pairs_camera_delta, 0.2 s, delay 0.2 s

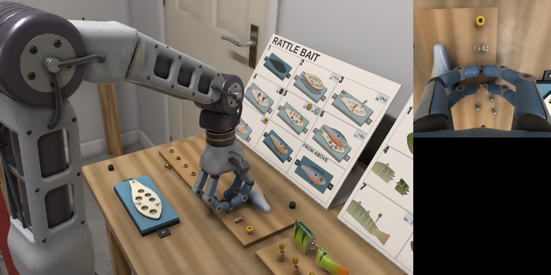R 40 144 882, 7 92 40, -86 26 -43, 5, tips 18 -12 131, 18 9 131, -18 17 131, -18 -16 131. Camera 589, 0 -86 -50

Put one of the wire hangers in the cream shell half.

position x=+0 y=+0 z=+0 grip=-5 thumb thumb_x=+0 thumb_y=+7 thumb_z=+0 index index_x=+0 index_y=-5 index_z=+0 middle middle_x=+0 middle_y=+0 middle_z=+0 ring ring_x=+0 ring_y=+1 ring_z=+0
